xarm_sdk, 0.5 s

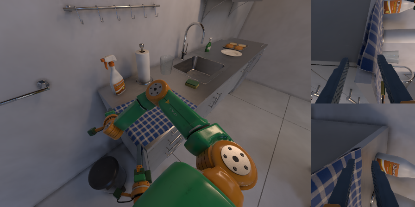R 541 -121 975, 84 -20 -50, 49 -14 86, 29. L 304 -127 896, 82 -53 -22, 20 -9 98, 50. Head -42 45. Camera 113 -55 1409, 52 -47 -71, -67 -74 0
right.set_servo_cartesian([541.4, -121.4, 974.6, 120.3, -1.0, 75.8])
right.set_gripper_position(307)
left.set_servo_cartesian([303.9, -126.7, 896.2, 102.4, 1.8, 57.3])
left.set_gripper_position(531)
head.move(-42.1, 45.0)

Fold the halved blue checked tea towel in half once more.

right.set_servo_cartesian([541.2, -121.4, 974.5, 120.3, -1.0, 75.8])
left.set_servo_cartesian([321.3, -138.1, 895.7, 102.6, 1.8, 57.2])
head.move(-41.9, 44.9)
